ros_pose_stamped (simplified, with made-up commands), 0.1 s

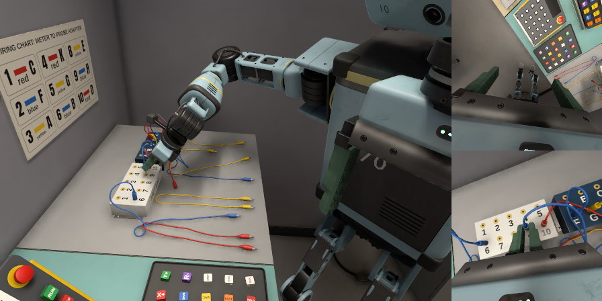R 424 -535 86, 42 -46 -78, -73 -68 1, 11. L 486 115 416, 0 -1 -100, 0 -100 1, 110. Base. Camera 696 134 587, -56 -63 -53, -77 63 7
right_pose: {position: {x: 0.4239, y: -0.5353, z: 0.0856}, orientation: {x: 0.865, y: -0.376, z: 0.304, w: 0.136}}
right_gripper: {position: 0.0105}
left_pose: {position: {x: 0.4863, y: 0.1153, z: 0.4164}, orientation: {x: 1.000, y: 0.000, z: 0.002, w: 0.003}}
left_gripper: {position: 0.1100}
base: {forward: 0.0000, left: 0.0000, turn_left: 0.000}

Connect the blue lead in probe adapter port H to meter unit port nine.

right_pose: {position: {x: 0.4239, y: -0.5353, z: 0.0802}, orientation: {x: 0.865, y: -0.376, z: 0.304, w: 0.136}}
right_gripper: {position: 0.0000}
left_pose: {position: {x: 0.4862, y: 0.1153, z: 0.4166}, orientation: {x: 1.000, y: 0.000, z: 0.002, w: 0.003}}
base: {forward: -0.0001, left: 0.0001, turn_left: 0.000}
